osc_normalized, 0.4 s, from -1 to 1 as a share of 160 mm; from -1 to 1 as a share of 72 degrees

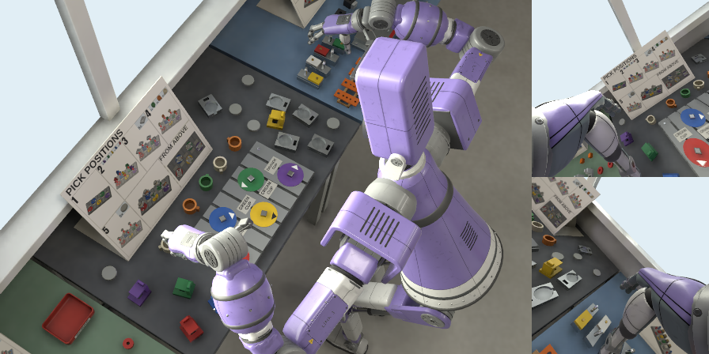R 460 -395 178, 13 -6 -99, 96 26 11, 96, tips 15 -12 123, 23 106 124, 6 106 125, -10 40 66. L 401 393 303, 0 0 -100, -100 0 0, 96, tips 15 12 123, 23 -106 124, 6 -106 125, -10 -40 66. Base. Camera 32 742 1623, 22 -40 -89, -85 -52 2

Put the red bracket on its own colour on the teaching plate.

[-0.093, 0.035, 0.023, 0.047, 0.078, -0.054, -1.00, 0.000, 0.000, 0.000, 0.000, 0.000, 0.000, 0.000, 0.000, 0.000, 0.000, 0.000, 0.000, 0.000, 0.000, 0.000, 0.000, 0.000, 0.000, -1.00, 0.000, 0.000, 0.000, 0.000, 0.000, 0.000, 0.000, 0.000, 0.000, 0.000, 0.000, 0.000, 0.000, 0.000, 0.000]
